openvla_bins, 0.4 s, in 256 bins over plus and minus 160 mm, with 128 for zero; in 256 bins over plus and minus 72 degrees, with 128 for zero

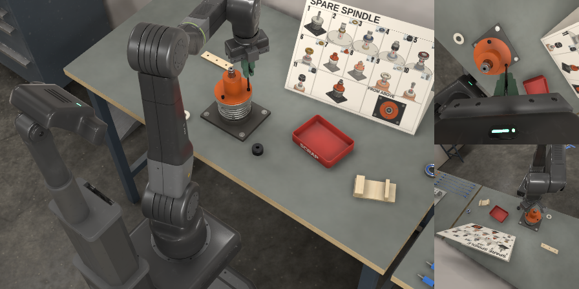R 88 -205 1623, 8 61 79, 93 -34 17, 4. Base. Camera 1349, -9 -62 -78

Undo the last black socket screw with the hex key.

129 131 132 124 101 95 0 128 128 128
